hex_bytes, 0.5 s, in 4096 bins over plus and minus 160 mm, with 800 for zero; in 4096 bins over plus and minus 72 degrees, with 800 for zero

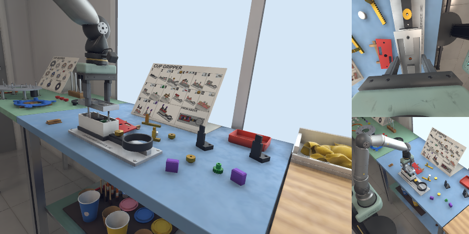R -247 127 616, 0 100 0, -58 0 -81, 58. Base. Camera 246, 2 25 97, 100 -8 0

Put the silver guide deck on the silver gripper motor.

7FB80488480080080090B800800800
